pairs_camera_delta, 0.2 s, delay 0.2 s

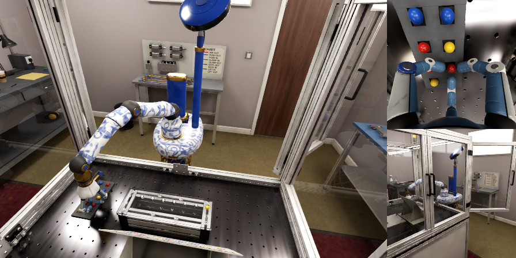R -473 358 924, -5 85 53, 74 39 -56, 26, tips 0 -22 132, 18 10 132, -18 10 132. Base. Camera 1682, 5 -85 -52

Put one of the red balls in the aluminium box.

position x=+0 y=+8 z=+4 rotation rx=-0.1 ry=-0.1 rz=+0.1 grip=+1 thumb thumb_x=+0 thumb_y=-1 thumb_z=+0 index index_x=+0 index_y=+0 index_z=+0 middle middle_x=+0 middle_y=+0 middle_z=+0 | base forward=+0 left=+0 turn_left=+0.0
